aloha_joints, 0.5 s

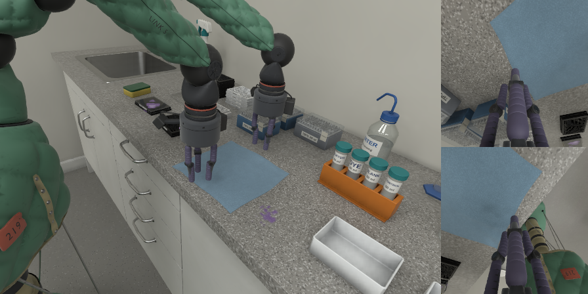R joints -32 45 28 70 -22 50 29, 510 133 959, 0 0 -100, 33 -94 0, 31. L joints 10 47 11 62 -24 58 -38, 659 307 959, 0 0 -100, -65 -76 0, 31. Torso joints 289. Camera 593 -351 1335, -7 85 -53, 99 11 6
[0.181, 0.827, 0.198, 1.079, -0.412, 1.007, -0.671, 0.30, -0.555, 0.784, 0.486, 1.226, -0.392, 0.871, 0.503, 0.30, 0.289]

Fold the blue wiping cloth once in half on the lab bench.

[0.201, 0.872, 0.214, 1.060, -0.424, 0.962, -0.668, 0.30, -0.537, 0.830, 0.509, 1.210, -0.413, 0.811, 0.516, 0.30, 0.289]
